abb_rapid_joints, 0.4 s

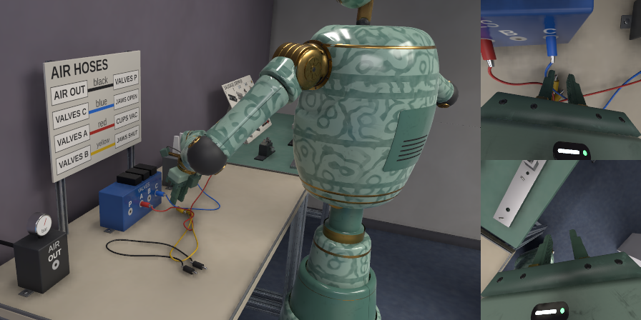R joints -20 66 5 128 71 -94 71, 338 -429 149, 30 -16 -94, -17 -98 11, 34. L joints 4 53 -29 111 55 -83 76, 381 357 39, 31 8 -95, 24 -97 0, 24. Torso joints 433. Base. Camera -710 1078 625, 71 -63 -32, -65 -76 6
T_ROB_R: MoveAbsJ [-20.0,66.3,4.6,127.8,71.1,-93.7,71.4], vmax, fine, tool0;
T_ROB_R: g_MoveTo 33.9;
T_ROB_L: MoveAbsJ [4.3,53.2,-29.1,110.7,54.6,-82.6,75.7], vmax, fine, tool0;
T_ROB_L: g_MoveTo 24.4;
Set_torso [432.7];
Set_base [0.0,0.0,0.0];

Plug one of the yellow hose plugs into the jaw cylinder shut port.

T_ROB_R: MoveAbsJ [-19.8,66.4,4.4,127.9,71.1,-93.9,71.6], vmax, fine, tool0;
T_ROB_L: MoveAbsJ [1.8,52.3,-29.7,108.9,50.7,-78.6,75.0], vmax, fine, tool0;
